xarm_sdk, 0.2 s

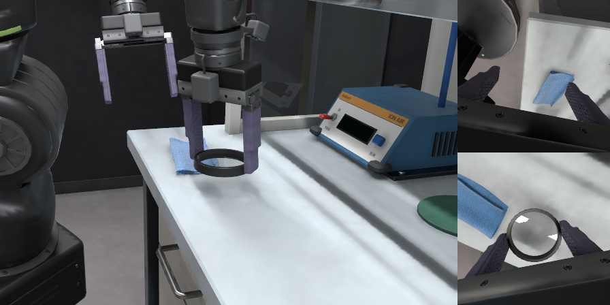R 351 -304 52, 14 -2 -99, -12 -99 1, 84. L 488 -66 89, -28 -34 -90, 64 -76 9, 110. Camera -310 -621 316, 86 40 -33, 43 -90 4
right.set_servo_cartesian([351.2, -304.4, 51.9, 179.7, -8.0, -6.7])
right.set_gripper_position(651)
left.set_servo_cartesian([487.8, -65.6, 89.1, 174.4, 25.7, 37.8])
left.set_gripper_position(850)

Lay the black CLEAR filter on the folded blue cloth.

right.set_servo_cartesian([378.8, -276.2, 64.2, 179.9, -8.1, -6.7])
right.set_gripper_position(572)
left.set_servo_cartesian([487.9, -65.5, 89.0, 174.4, 25.7, 37.8])
